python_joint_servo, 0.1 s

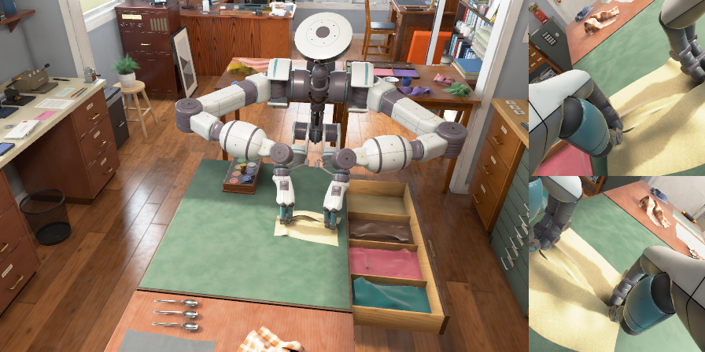R joints 121 46 -98 119 47 -70 76, 716 -85 821, 0 0 -100, 99 12 0, 0, tips 23 52 151, 29 71 154, 6 70 153. L joints 114 45 -90 118 45 -74 73, 725 83 820, 1 0 -100, -100 10 -1, 0, tips 20 -55 150, 26 -71 154, 6 -66 153. Torso joints 325. Base. Camera 1984 13 1849, -83 -12 -55, -14 99 0
right.servo_j([2.114, 0.797, -1.711, 2.076, 0.827, -1.225, 1.328])
right.gripper.move(0.000)
right.move_thumb(0.023, 0.052, 0.151)
right.move_index(0.029, 0.071, 0.154)
right.move_middle(0.006, 0.070, 0.153)
left.servo_j([1.998, 0.789, -1.574, 2.058, 0.790, -1.293, 1.279])
left.gripper.move(0.000)
left.move_thumb(0.020, -0.055, 0.150)
left.move_index(0.026, -0.071, 0.154)
left.move_middle(0.006, -0.066, 0.153)
torso.move(0.325)
base.move(0.000, 0.000, 0.000)

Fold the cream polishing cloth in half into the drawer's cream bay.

right.servo_j([2.112, 0.797, -1.712, 2.074, 0.826, -1.225, 1.326])
right.move_thumb(0.026, 0.080, 0.137)
right.move_index(0.029, 0.047, 0.143)
right.move_middle(0.007, 0.059, 0.148)
left.servo_j([1.996, 0.789, -1.576, 2.054, 0.788, -1.292, 1.278])
left.move_thumb(0.026, -0.083, 0.136)
left.move_index(0.029, -0.047, 0.144)
left.move_middle(0.007, -0.057, 0.149)
